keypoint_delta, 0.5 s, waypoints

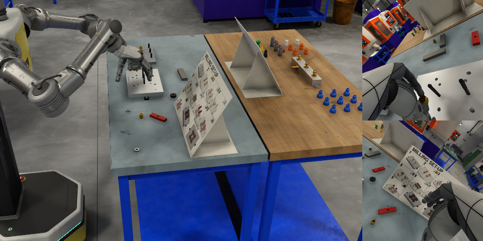R -187 775 1523, 0 100 0, 99 0 17, 104, tips 9 -10 133, 25 112 135, 7 113 135, -11 113 131. L -224 962 1979, 5 100 4, -77 6 -63, 6, tips 17 -36 122, 18 -67 124, 7 -48 70, -11 -45 62. Base. Camera 1035, 0 54 84, 100 0 0

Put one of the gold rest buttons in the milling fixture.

R499499501501501500501500500 L500523486503499502494500495t500496499i501504498m500500500r500501501 B500499500
